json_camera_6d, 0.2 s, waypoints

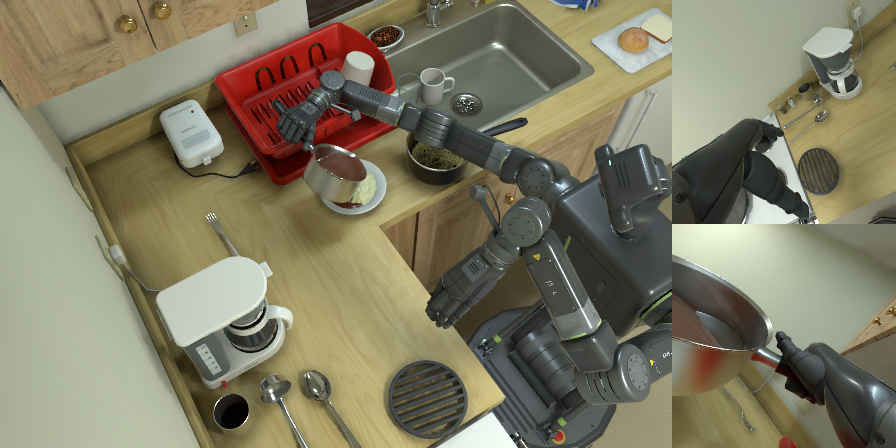R -127 -192 1678, -54 81 20, -21 10 -97, 0, tips 64 95 80, 22 30 65, 5 34 68, -11 35 64, -28 39 63. L 228 135 1208, 6 53 85, 86 -46 22, 96, tips 15 12 123, 21 -106 124, 4 -106 125, -13 -107 122, -28 -104 102. Camera 1485, -6 -52 -85
{"right": {"position": [-0.127, -0.192, 1.678], "rotation": [0.812, 0.571, -0.118, -0.211, 0.100, -0.972], "gripper": 0.000, "thumb": [0.064, 0.095, 0.080], "index": [0.022, 0.030, 0.065], "middle": [0.005, 0.034, 0.068], "ring": [-0.011, 0.035, 0.064], "little": [-0.028, 0.039, 0.063]}, "left": {"position": [0.228, 0.135, 1.208], "rotation": [-0.504, -0.717, 0.482, 0.862, -0.457, 0.222], "gripper": 0.096, "thumb": [0.015, 0.012, 0.123], "index": [0.021, -0.106, 0.124], "middle": [0.004, -0.106, 0.125], "ring": [-0.013, -0.107, 0.122], "little": [-0.028, -0.104, 0.102]}}

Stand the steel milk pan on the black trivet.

{"right": {"position": [-0.126, -0.193, 1.677], "rotation": [0.817, 0.558, -0.145, -0.233, 0.090, -0.968], "gripper": 0.000, "thumb": [0.064, 0.096, 0.080], "index": [0.022, 0.034, 0.064], "middle": [0.005, 0.037, 0.063], "ring": [-0.011, 0.036, 0.061], "little": [-0.028, 0.039, 0.061]}, "left": {"position": [0.228, 0.135, 1.208], "rotation": [-0.504, -0.717, 0.481, 0.862, -0.456, 0.222], "gripper": 0.096, "thumb": [0.015, 0.012, 0.123], "index": [0.021, -0.106, 0.124], "middle": [0.004, -0.106, 0.125], "ring": [-0.013, -0.107, 0.122], "little": [-0.028, -0.104, 0.102]}}
